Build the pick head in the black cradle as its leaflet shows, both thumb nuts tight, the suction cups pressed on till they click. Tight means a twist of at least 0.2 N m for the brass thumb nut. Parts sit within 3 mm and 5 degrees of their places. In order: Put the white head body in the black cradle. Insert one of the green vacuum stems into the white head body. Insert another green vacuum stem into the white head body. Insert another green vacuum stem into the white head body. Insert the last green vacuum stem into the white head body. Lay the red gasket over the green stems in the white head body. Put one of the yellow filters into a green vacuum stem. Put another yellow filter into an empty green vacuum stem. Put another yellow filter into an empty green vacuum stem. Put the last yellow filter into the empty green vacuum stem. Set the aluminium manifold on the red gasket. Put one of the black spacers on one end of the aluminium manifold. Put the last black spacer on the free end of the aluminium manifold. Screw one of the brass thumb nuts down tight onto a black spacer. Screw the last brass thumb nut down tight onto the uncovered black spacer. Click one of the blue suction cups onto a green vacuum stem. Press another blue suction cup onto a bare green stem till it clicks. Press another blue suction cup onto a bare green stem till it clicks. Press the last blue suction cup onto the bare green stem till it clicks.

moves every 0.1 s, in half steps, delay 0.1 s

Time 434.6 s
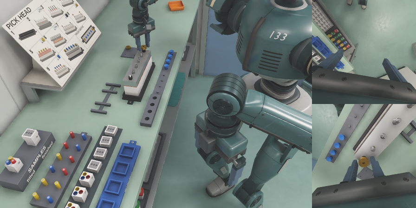C544 R476680521498600500428498431035e535612568 L529641345504600502550500413110e594609321

R498500502500386500500
R500500500500386500500
R500500500500384500500e500502500
R500500500500394500500
R500500500500434500500
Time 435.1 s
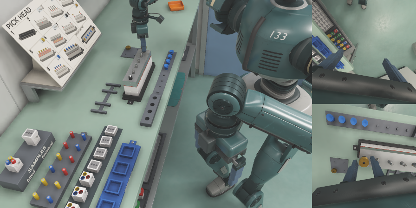C544 R476680521499600498524499403035e535613568 L529641345504600502550500413110e594609321

R500500500500482500478
R500502500500542500500
R500500498500588500500
R500500500500610500500e498506500
R500500500500614500500
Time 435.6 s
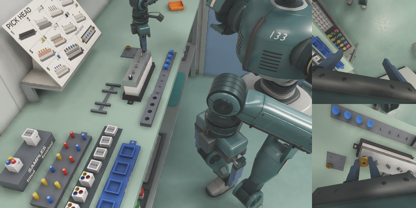C544 R476680521499600498522499402024e535612568 L529641345504600502550500413110e594609321

R502500498500614500500
R502500498500614500500
R502500498500614500500
R500500498500612500500e498506500
R500500498500616500500
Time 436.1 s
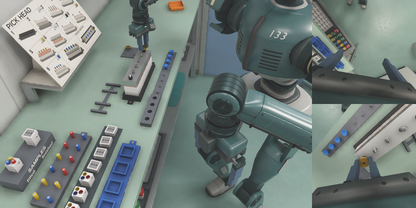C544 R476680521498600500427499431024e535612568 L529641345504600502550500413110e594609321

R500500498500614500500
R500500498500614500500
R500500498500616500500
R500500498498616500500e500506500
R500500498498612500500
